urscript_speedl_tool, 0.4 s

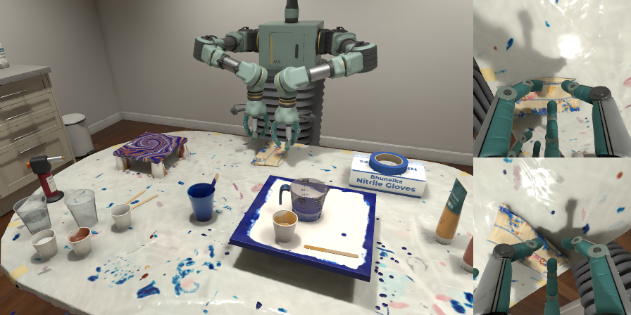R 56 514 1164, 0 100 0, 14 0 99, 36, tips 0 -26 147, 23 13 147, -23 13 147. L 163 512 1068, 0 100 0, 3 0 -100, 36, tips 0 26 147, 23 -13 147, -23 -13 147. Camera 1336, -2 47 88, 100 4 0

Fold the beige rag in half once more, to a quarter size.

speedl(in_tool([0.005, -0.023, 0.002, -0.01, 0.00, -0.35]), a=5) # right
rq_move(190) # right
set_thumb([0.000, 0.000, 0.000]) # right
set_index([0.000, 0.000, 0.000]) # right
set_middle([0.000, 0.000, 0.000]) # right
speedl(in_tool([0.031, -0.034, 0.000, 0.00, 0.02, -0.15]), a=5) # left
rq_move(190) # left
set_thumb([0.000, 0.000, 0.000]) # left
set_index([0.000, 0.000, 0.000]) # left
set_middle([0.000, 0.000, 0.000]) # left
